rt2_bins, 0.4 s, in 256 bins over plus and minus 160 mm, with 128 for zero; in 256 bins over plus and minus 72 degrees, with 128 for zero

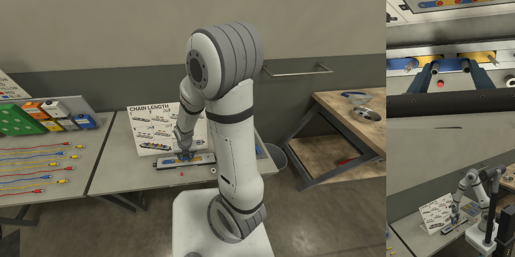R 352 153 925, 0 0 -100, 4 -100 0, 63. Base. Camera 0 144 1580, 64 -5 -77, -8 -100 0

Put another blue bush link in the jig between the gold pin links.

0 127 128 120 128 128 128 130 128 128 128
